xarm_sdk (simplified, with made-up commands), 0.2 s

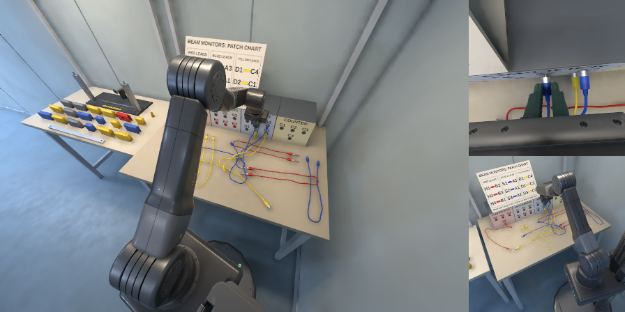R 148 -721 960, 10 -39 -92, -97 -24 0, 12. Base. Head -57 50. Camera -129 -66 1531, 35 -54 -77, -84 -54 0
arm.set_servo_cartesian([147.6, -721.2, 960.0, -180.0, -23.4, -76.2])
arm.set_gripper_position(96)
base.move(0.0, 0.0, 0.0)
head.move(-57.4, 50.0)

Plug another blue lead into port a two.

arm.set_servo_cartesian([149.9, -731.6, 960.2, -180.1, -24.2, -76.2])
arm.set_gripper_position(0)
base.move(0.0, -0.1, 0.0)
